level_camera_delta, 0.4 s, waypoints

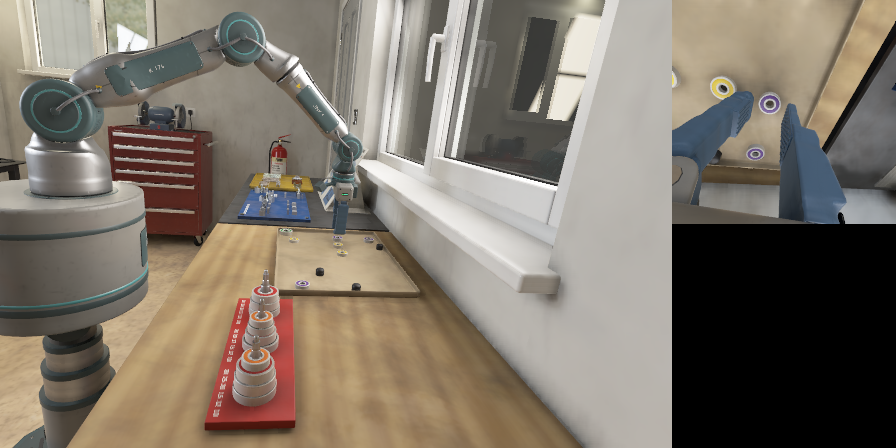R 33 309 1085, -2 99 14, -13 -14 98, 39. Base. Camera 1156, 2 27 96, 100 -9 0

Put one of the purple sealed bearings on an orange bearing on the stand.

R501521501500500500502 B500500500
